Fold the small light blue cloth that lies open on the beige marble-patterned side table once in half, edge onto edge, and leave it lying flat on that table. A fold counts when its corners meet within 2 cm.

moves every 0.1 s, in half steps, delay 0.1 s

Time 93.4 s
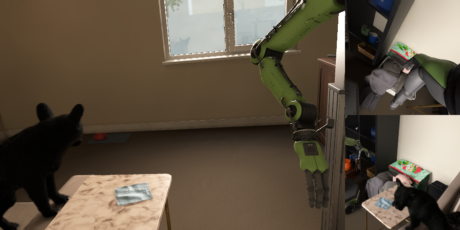C517 R588617431500600500486500401096t515488623i521606624m504606625r487607622e581530517

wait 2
Ri501500500r500489501
Ri502500500m501500500r500458494
Rm502500500r502437467
Rm502500500r503452448
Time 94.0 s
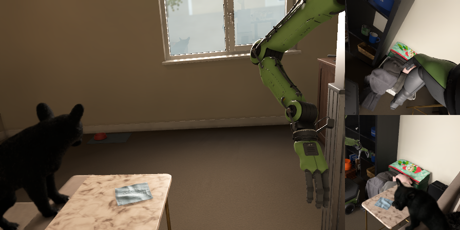C517 R588617431500600500486500401096t515488623i523605624m505606625r487574619e581530517

Ri501500500
Rr501497481
Rr500499493
Rt500501500i500499500m500499500r500500495
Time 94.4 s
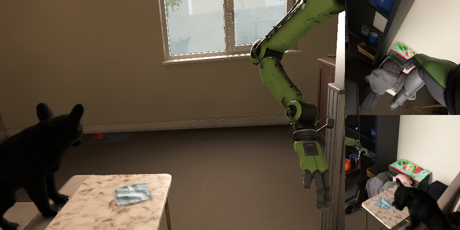C517 R588617431500600500486500401096t515488623i524605624m506606625r490539570e581530517

R493488494507504504500t500509501i500488501m500491500r500501497
R484468488519514508500t500511501i500485501m500488500
R476454488526520512500t500514501i500487500m500488500
R470450495527522516500t500512500i500489500m500488500
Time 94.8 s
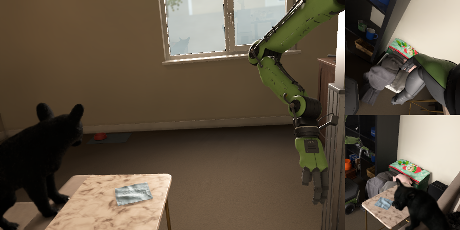C517 R586612429497600509480508402081t515498624i524592625m506596625r490540566e579531515

R467448501527522518500t500512500i500488500m500488500
R464450506524522520500t500513500i500488500m500488500
R459454507524522522500t500512500i500488500m500488500
R453458508524524522500t500510500i500493500m500488500
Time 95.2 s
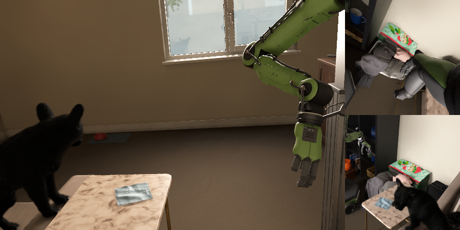C517 R578602431487595528463522410050t515514624i524577625m506581625r490540566e572532509

R447464508521524523500t500509500i500495500m500493500
R439468507519524523500t500502500i500496500m500495500
R432474501519522525500t500503500m500497500
R425478497519522525500t500504499i500498499m500497499
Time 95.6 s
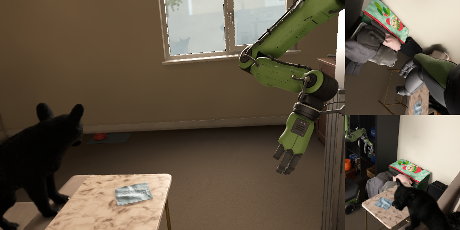C517 R566594433479587545444526422033t515522625i524569625m506571625r490540566e567534502

R416482491519522527500t501513497i499494498m500494498r500500497
R405486485517524526500t500503500i500499500m500498500r500500499
R398488479515524524500t500506499i500497500m500497499r500500498
R395488474516522522500t499494501i501504501m500503501r500500502
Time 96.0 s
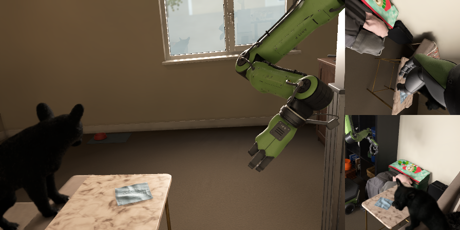C517 R548591431473576559427524436021t515530623i523566625m506566625r490540565e562536491

R393484474514520520500
R391482473510518519500t500495501
R391480473509516516500
R393476476507516514500
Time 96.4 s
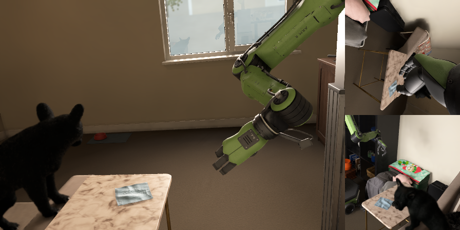C517 R526587426473566570415518451029t515525624i524569625m506569625r490540566e557537479

R394470478506516512500
R396466481504514511500
R397460485502514509500
R398456487501514506500
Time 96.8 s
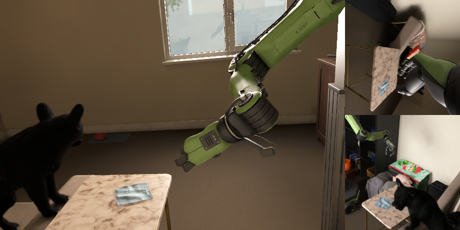C517 R504581422478561576408514462029t515525624i524569625m506569625r490540566e552534467

R399450492501512504500
R404444497499510504500
R405438501497510503500
R408434506496510501500
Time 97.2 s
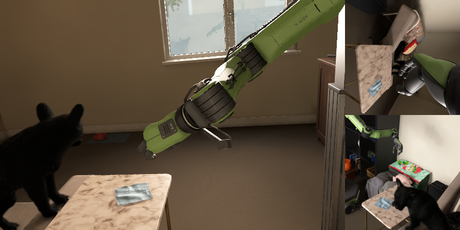C517 R483570421485560578405512472029t515525624i524569625m506569625r490540566e548528456

R413430511494510501500
R418426516492508500500
R421422521492506500500
R426420528490506498500
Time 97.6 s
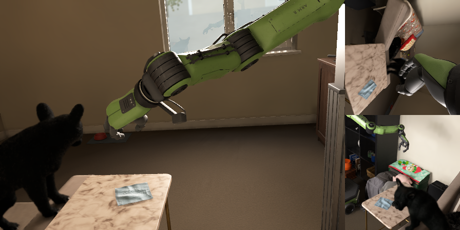C517 R465555424491564576403511480029t515525624i524569625m506569625r490540566e543518448

R432418536488506497500
R437416541486506497500
R444414547484504498500
R449414554484502498500
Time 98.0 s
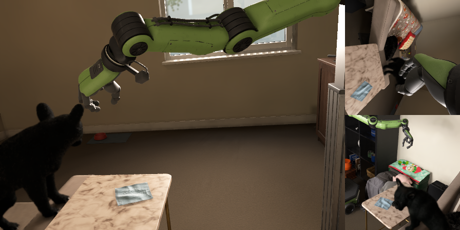C517 R452538432497571570402512483029t515525624i524569625m506569625r490540566e538505443

R455418564482502498500
R461422571480500498500
R468428577480500498500
R473432584478500499500
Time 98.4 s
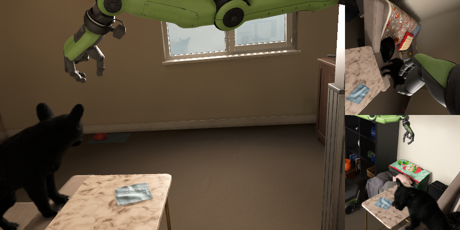C517 R443521445499580560402512483029t515525624i524569625m506569625r490540566e535491446

R477438593475498501500
R483448601475498501500
R490462606475498501500
R498474610475498501500
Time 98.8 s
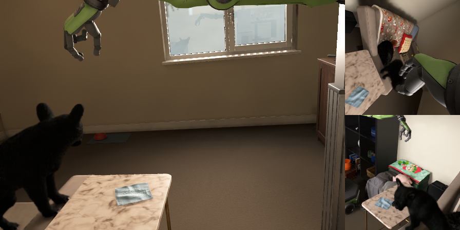C517 R439510465499590545402509480029t515525624i524569625m506569625r490540566e534479455

R502490611475498503500
R508506610475498503500
R515524608475498503500
R520540601475498503500
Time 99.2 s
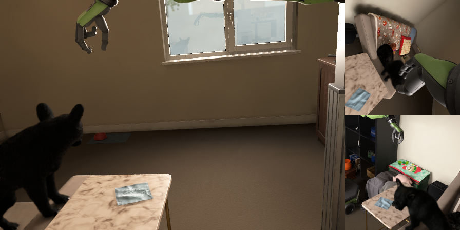C517 R440509488497596527403503477029t515525624i524569625m506569625r490540566e535474471

R522554593475498503500
R527568582475498503500
R523556554483498502500
R511526523494500501500
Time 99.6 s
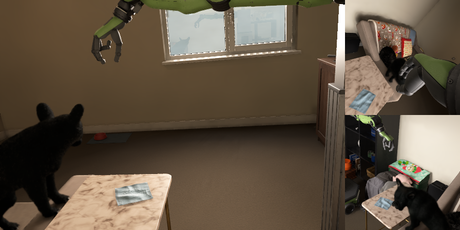C517 R445522506495600509403497475029t515525624i524569625m506569625r490540566e538478485

hold
R501498496
R500498498500500500500
R502500502
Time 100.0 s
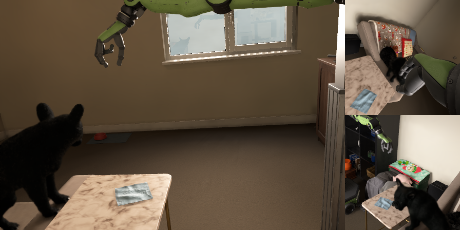C517 R446524507495600508403497475029t515525624i524569625m506569625r490540566e539480488

R502506502e500506500
R500514500e500514500
R500520498e500522500
R500524498e500528500
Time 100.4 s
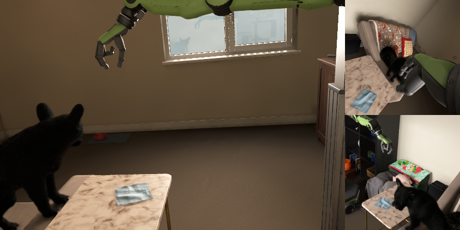C517 R446526507495600507403497475029t515525624i524569625m506569625r490540566e539482488

R500530500e500534500
R500538500e500540500
R500544500e500544500
R500550500e500544502
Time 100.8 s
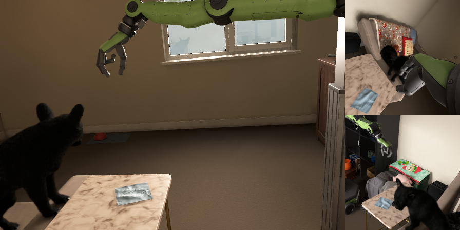C517 R446533507495600507403497475029t515525624i524569625m506569625r490540566e539488488

R502552500e502544502
R502548500e500544502
R500546500e500544500
R500544500e500544500
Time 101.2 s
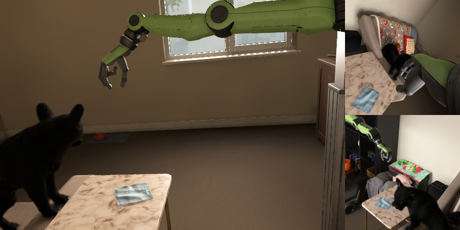C517 R446544507495600507403497475029t515525624i524569625m506569625r490540566e539498488

R500540500e500542500
R502540500e500542500
R502538500e500542500
R500540500e500542500
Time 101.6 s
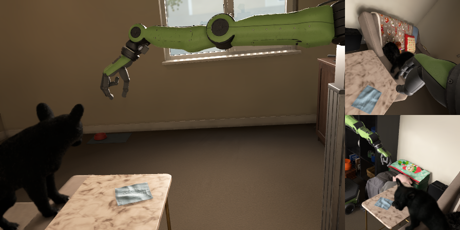C517 R446553507495600507403497475029t515525624i524569625m506569625r490540566e539507488

R500540498e500542500
R500544498e500542500
R500542500e500542500
R502540500e500542500
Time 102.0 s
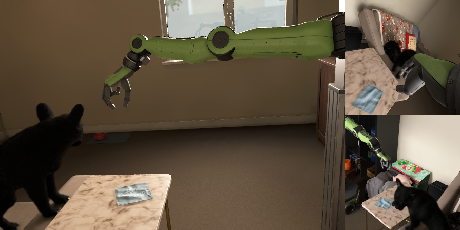C517 R446562507495600507403497475029t515525624i524569625m506569625r490540566e539516488

R502542500e500542500
R500542500e500542500
R500540500e500542500
R500540500e500542500
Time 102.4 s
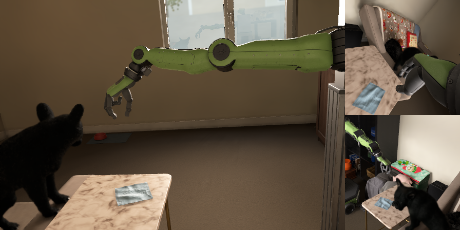C517 R446571507495600507403497475029t515525624i524569625m506569625r490540566e539525488

R502540500e500542500
R502542500e500542500
R500542500e500542500
R500542498e500542500
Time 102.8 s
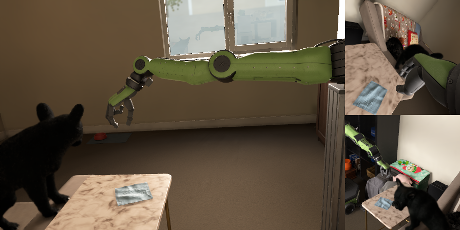C517 R446580507495600507403497475029t515525624i524569625m506569625r490540566e539534488

R500540498e500542500
R502542500e500542500
R502540500e500542500
R500542500e500542500
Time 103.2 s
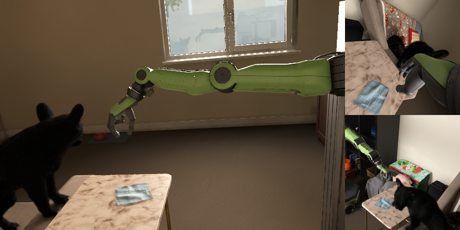C517 R446589507495600507403497475029t515525624i524569625m506569625r490540566e539543488

R500538500e500542500
R500540500e500542500
R500540500e500542500
R500542498e500542500
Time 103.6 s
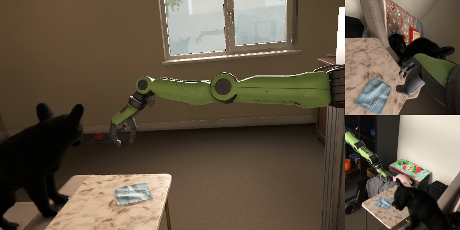C517 R446598507495600507403497475029t515525624i524569625m506569625r490540566e539552488

R502542500e500542500
R502540500e500542500
R502542500e500542500
R500542498e500542500
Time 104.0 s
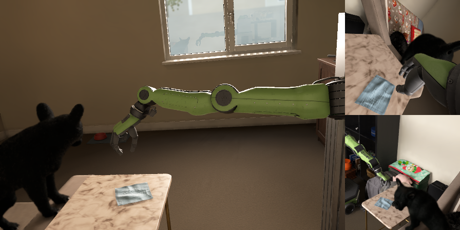C517 R446607507495600507403497475029t515525624i524569625m506569625r490540566e539561488

R500542500e500542500
R500540500e500542500
R500540500e500542500
R500538500e500542500
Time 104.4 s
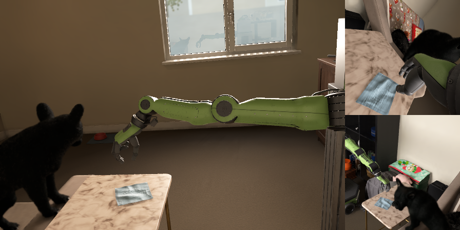C517 R446616507495600507403497475029t515525624i524569625m506569625r490540566e539570488

R500534500e500540498
R502526500e500538498
R502520498e500526498
R500512498e500514500
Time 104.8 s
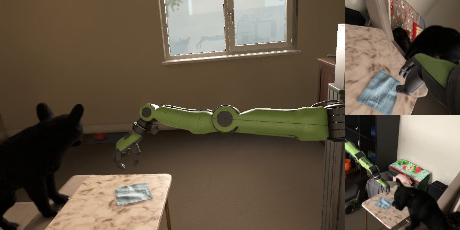C517 R446622507495600507403497475029t515525624i524569625m506569625r490540566e539578488

hold
hold
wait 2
R500504500
R502514500e500514500
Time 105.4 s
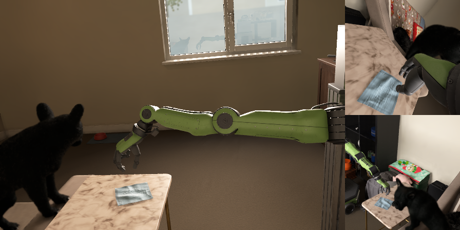C517 R446623507495600507403497475029t515525624i524569625m506569625r490540566e539580488

R502530500e500532500
R500546500e500544500
R500554500e500546502
R500554500e502546502
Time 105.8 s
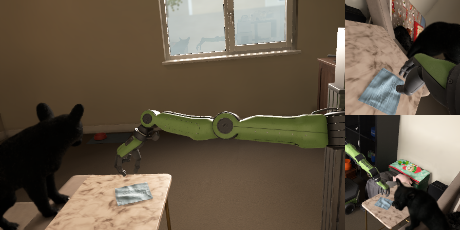C517 R446629507495600507403497475029t515525624i524569625m506569625r490540566e539586488

R500546500e500544500
R500542500e500544500
R502540500e500544500
R502536500e500544500
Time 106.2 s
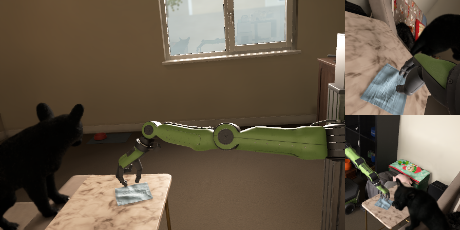C517 R446640507495600507403497475029t515525624i524569625m506569625r490540566e539595488

R500522500e498534498
hold
hold
hold
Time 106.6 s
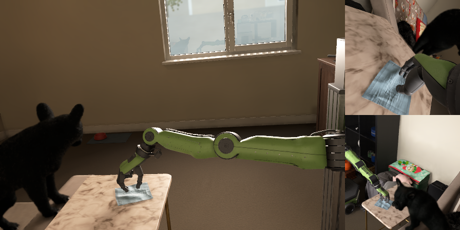C517 R446645507495600507403497475029t515525624i524569625m506569625r490540566e539602488

hold
hold
R500504500
R500516500e500516500
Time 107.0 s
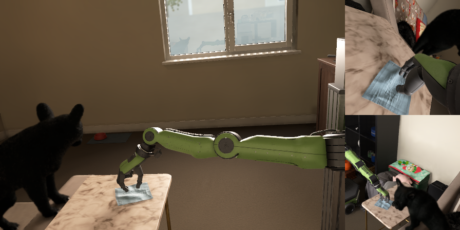C517 R446645507495600507403497475029t515525624i524569625m506569625r490540566e539602488

R502530500e500532500
R502534500e500536500
R500520500e500522500
hold
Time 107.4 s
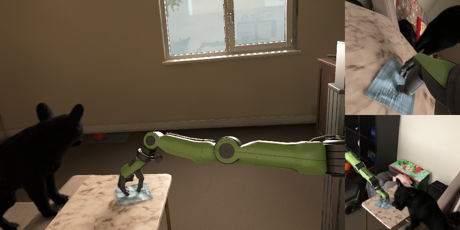C517 R446649507495600508403497475028t514526624i524569625m506569625r490540566e539607488

Rt501498501
hold
hold
R500512500494504499500
R502512500490508498500t502497501
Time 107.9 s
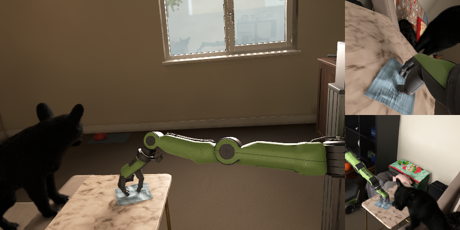C517 R446649507495600507403497476028t514526624i524569625m506569625r490540566e539607487

R504512501488510497500
R504512499489510495500
Rt504495501
R500512502496502499500t504494501
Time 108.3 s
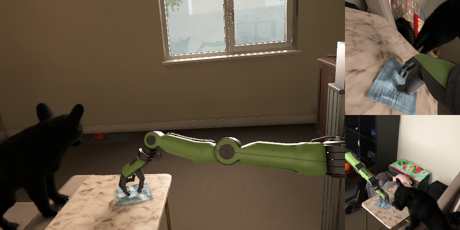C517 R447649507498600501402498482026t513528624i524569625m506569625r490540566e539608488

Rt504494501
Rt504494501
Rt502500501i500496500m500496500
Rt500502501m500495500
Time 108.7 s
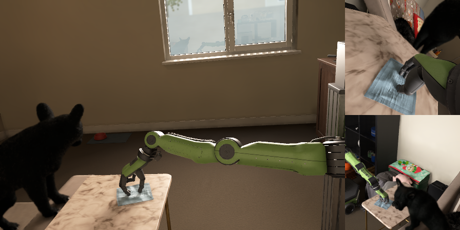C517 R447649507498600500402498483028t515526624i524569625m506569625r490540566e539608488

Rt500503500i500495500m500495500
Rt500504500i500495500m500495500
Rt500504500i500495500m500495500
Ri500495500m500495500
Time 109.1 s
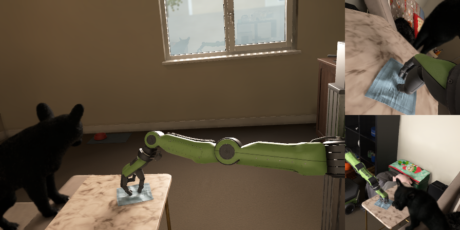C517 R447649507498600500402498483018t515529624i524562625m506562625r490540566e539608488

Rt500503500i500495500m500495500
Rt500504500i500495500m500495500
Ri500495500m500495500
R498512502t501504500i500495500m500495500
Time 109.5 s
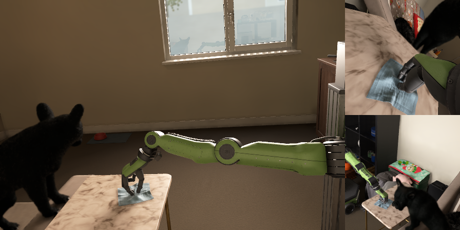C517 R447649507498600500401498483007t514534624i524556625m506555625r490540566e539608488

Rt501503501i500495500m500495500
Rt501504501i499494500m500495500
Rt501505500i499494499m500495500
Rt501506498m500497498r500500499
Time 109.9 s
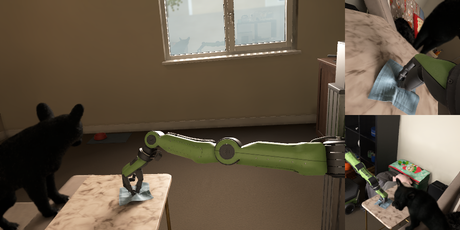C517 R447649507498600500402498483000t514536625i525552626m506550626r490540566e539608488

Rt502512496i498494498m500494497r500500497
Rt502518494i497492497m499492496
Ri497492497r500500497
Rr500500497
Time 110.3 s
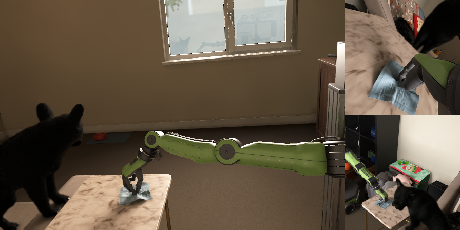C517 R447649507498600500401498483000t514537625i523549625m506549626r490540564e539608488

Rr500500497
Rr500500497
Rr500500497
hold
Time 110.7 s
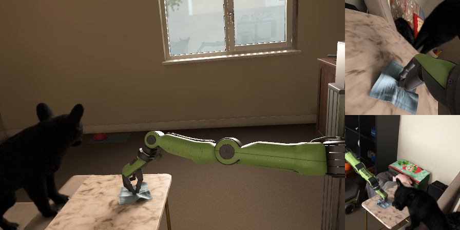C517 R447649507498600500402498483000t514537625i523549625m506549626r490540560e539608488

Rr500501498
Rr500501498
hold
Rr500501499
hold
R498506502r500502499
R498498502500500500500
R498490500
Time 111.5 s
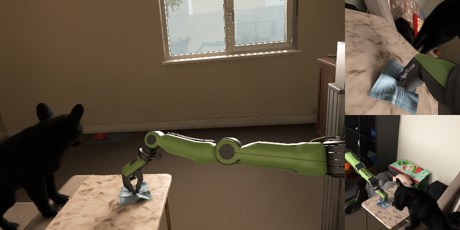C517 R447649507498600500401498483000t514537625i523549625m506549626r490543556e539608488

R500484500
R500478500502500502500
R500478500
hold
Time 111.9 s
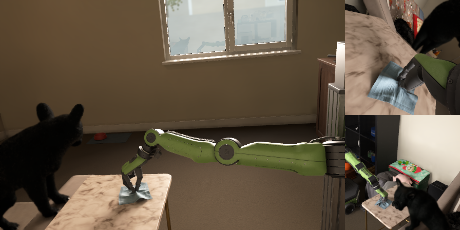C517 R447646507497600500401497483000t514537625i523549625m506549626r490544555e539608488

hold
R500500500
hold
R500496500
R502484498502502498500
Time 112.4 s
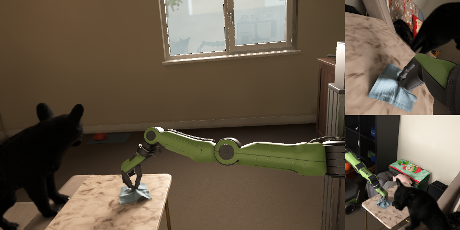C517 R447645507497600500402497483000t514537625i523549625m506549626r490544555e539607487

R507470497503502497500
R513462497503502495500
R517464498504504493500
R519470496503506488500
